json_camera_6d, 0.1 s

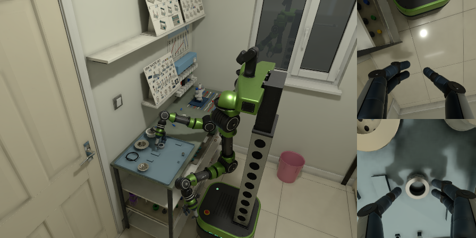R -135 193 1800, 1 82 57, 44 -52 73, 61, tips 0 -40 146, 12 39 146, -12 38 147. L 73 593 1458, 0 83 56, 68 40 -61, 26, tips 0 22 146, 12 -21 146, -12 -21 146. Base. Camera 1980, 0 -83 -56
{"right": {"position": [-0.135, 0.193, 1.800], "rotation": [-0.896, -0.245, 0.371, 0.445, -0.517, 0.732], "gripper": 0.061, "thumb": [0.000, -0.040, 0.146], "index": [0.012, 0.039, 0.146], "middle": [-0.012, 0.038, 0.147]}, "left": {"position": [0.073, 0.593, 1.458], "rotation": [0.730, -0.381, 0.568, 0.683, 0.405, -0.608], "gripper": 0.026, "thumb": [0.000, 0.022, 0.146], "index": [0.012, -0.021, 0.146], "middle": [-0.012, -0.021, 0.146]}, "base": [0.000, 0.000, 0.000]}

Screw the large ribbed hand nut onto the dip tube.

{"right": {"position": [-0.135, 0.200, 1.805], "rotation": [-0.896, -0.247, 0.370, 0.445, -0.516, 0.732], "gripper": 0.062, "thumb": [0.000, -0.040, 0.146], "index": [0.012, 0.039, 0.146], "middle": [-0.012, 0.039, 0.147]}, "left": {"position": [0.073, 0.593, 1.458], "rotation": [0.730, -0.379, 0.569, 0.683, 0.404, -0.608], "gripper": 0.026, "thumb": [0.000, 0.022, 0.146], "index": [0.012, -0.021, 0.146], "middle": [-0.012, -0.021, 0.146]}, "base": [0.000, 0.000, 0.000]}
